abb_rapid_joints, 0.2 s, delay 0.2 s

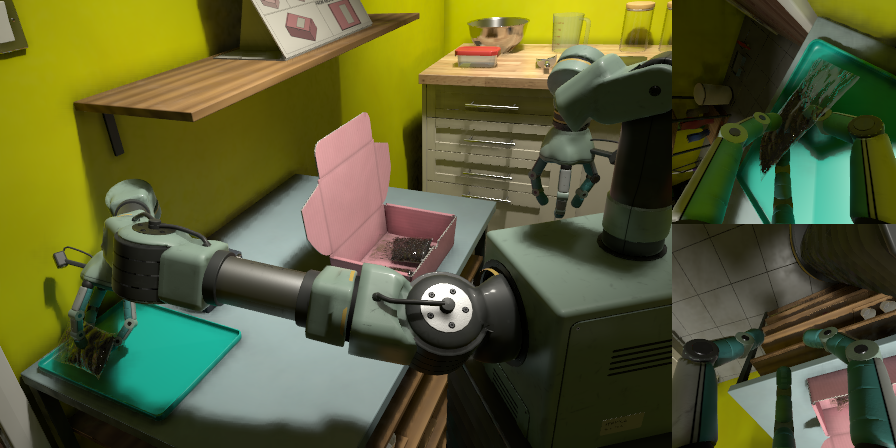R joints 105 35 -73 118 -116 134 129, 384 -139 943, 0 1 -100, 1 100 1, 47, tips 0 -32 146, 27 16 146, -27 16 146. L joints 122 68 -135 64 -159 140 -45, 330 724 856, -52 42 -74, 83 44 -34, 34, tips 0 31 146, 9 -6 148, -27 -18 146. Torso joints 181. Base. Camera -424 385 1413, 87 -11 -48, -17 -98 -8
T_ROB_R: MoveAbsJ [104.6,35.4,-73.2,118.1,-116.4,133.6,128.8], vmax, fine, tool0;
T_ROB_R: g_MoveTo 46.8;
T_ROB_R: Set_thumb [0.0,-31.7,146.2];
T_ROB_R: Set_index [26.7,15.6,146.1];
T_ROB_R: Set_middle [-27.5,15.8,146.4];
T_ROB_L: MoveAbsJ [121.6,68.5,-135.2,64.4,-158.7,139.6,-45.1], vmax, fine, tool0;
T_ROB_L: g_MoveTo 33.5;
T_ROB_L: Set_thumb [0.0,30.8,146.3];
T_ROB_L: Set_index [9.1,-5.7,147.7];
T_ROB_L: Set_middle [-27.4,-17.9,146.1];
Set_torso [180.9];
Set_base [0.0,0.0,0.0];

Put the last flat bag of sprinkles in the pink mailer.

T_ROB_R: g_MoveTo 46.6;
T_ROB_R: Set_thumb [0.0,-32.2,145.8];
T_ROB_R: Set_index [26.7,15.6,145.9];
T_ROB_R: Set_middle [-27.6,15.7,146.3];
T_ROB_L: MoveAbsJ [126.0,68.6,-137.0,66.3,-159.2,142.6,-46.9], vmax, fine, tool0;
T_ROB_L: g_MoveTo 18.7;
T_ROB_L: Set_thumb [0.0,28.4,145.8];
T_ROB_L: Set_index [-1.3,0.4,141.4];
T_ROB_L: Set_middle [-21.7,-19.7,145.6];
